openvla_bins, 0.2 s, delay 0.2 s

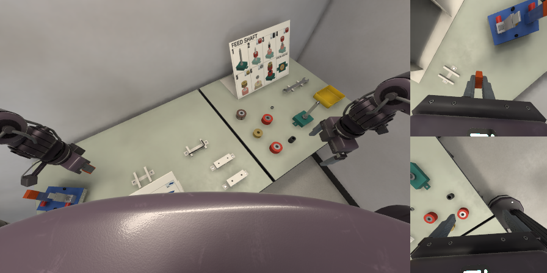R 418 41 582, 0 48 87, 1 87 -48, 110. L -429 114 579, 0 48 88, -90 -39 21, 14. Base. Camera 723, 0 -48 -88

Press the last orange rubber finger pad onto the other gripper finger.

128 128 128 128 128 128 255 96 148 114 128 116 106 1 128 128 128
